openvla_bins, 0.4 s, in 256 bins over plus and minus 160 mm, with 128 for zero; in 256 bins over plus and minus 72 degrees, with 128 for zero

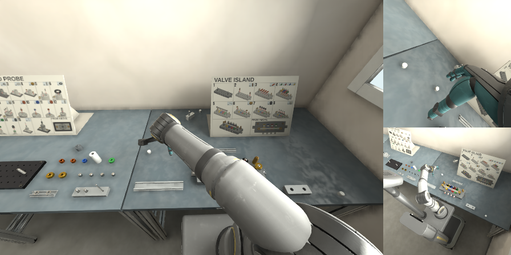R -80 62 559, 0 71 70, -2 -70 71, 81, tips 13 -8 104, 18 86 105, 4 87 105. Base. Camera 550, 0 -72 -69

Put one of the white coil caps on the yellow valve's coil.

128 128 128 128 128 128 255 128 128 128 128 128 128 128 128 128 140 178 128
